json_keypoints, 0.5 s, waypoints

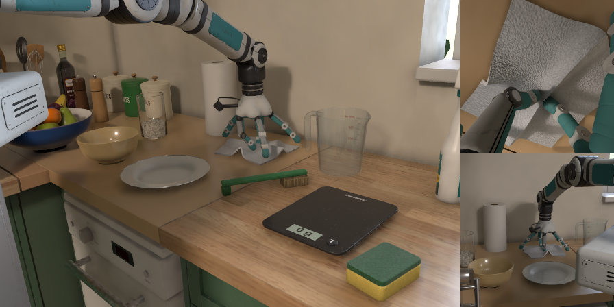R 634 -466 18, 2 -2 -100, 47 -88 2, 77, tips 0 -7 146, 112 -37 129, 9 13 148, -69 95 129, -112 -36 130. Camera -507 -408 390, 95 1 -32, -1 -100 -5
{"arm": {"points": [631.9, -463.9, 138.4, 610.9, -422.8, 17.4, 656.6, -508.7, 19.4], "thumb": [0.0, -6.6, 145.6], "index": [111.7, -36.6, 129.4], "middle": [9.1, 12.9, 147.9], "ring": [-69.2, 95.0, 129.3], "little": [-111.6, -36.3, 129.5]}}

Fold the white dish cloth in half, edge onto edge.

{"arm": {"points": [631.0, -463.4, 142.8, 613.3, -429.4, 22.1, 651.2, -500.7, 23.5], "thumb": [0.0, -4.2, 144.4], "index": [110.8, -36.4, 130.0], "middle": [2.1, 3.9, 143.9], "ring": [-68.9, 95.2, 129.6], "little": [-110.7, -36.1, 130.0]}}
